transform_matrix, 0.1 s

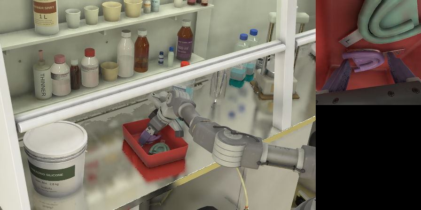R 674 -334 885, 45 -22 -86, 43 90 0, 77. Camera 523 1179 1869, 7 -87 -49, -99 -11 6
matrix: -0.780 0.430 0.455 0.674 0.372 0.903 -0.216 -0.334 -0.503 0.001 -0.864 0.885; gripper: 0.077

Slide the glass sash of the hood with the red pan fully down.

matrix: -0.730 0.431 0.531 0.674 0.346 0.903 -0.256 -0.333 -0.589 -0.003 -0.808 0.907
